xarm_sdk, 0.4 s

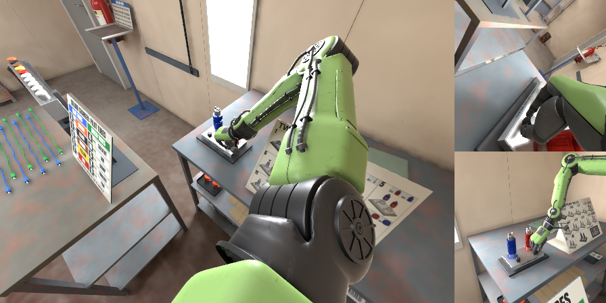R 431 -478 891, 3 -25 -97, 99 11 1, 7, tips 15 31 124, 16 61 125, 7 45 63, -10 43 56. Base. Head -52 50. Camera 96 -60 1490, 40 -51 -77, -79 -61 0
arm.set_servo_cartesian([430.8, -477.8, 891.2, 179.7, 14.9, 96.0])
arm.set_gripper_position(61)
arm.move_thumb(15.4, 31.1, 124.1)
arm.move_index(15.9, 61.1, 125.3)
arm.move_middle(6.6, 44.9, 63.2)
arm.move_ring(-10.1, 43.3, 56.2)
base.move(0.0, 0.0, 0.0)
head.move(-52.1, 50.0)

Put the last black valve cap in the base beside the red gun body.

arm.set_servo_cartesian([430.5, -479.4, 898.0, 179.7, 14.7, 96.0])
arm.set_gripper_position(0)
arm.move_thumb(16.3, 39.1, 122.1)
arm.move_index(16.7, 55.5, 123.9)
arm.move_middle(6.6, 44.8, 62.7)
arm.move_ring(-10.1, 43.2, 56.9)
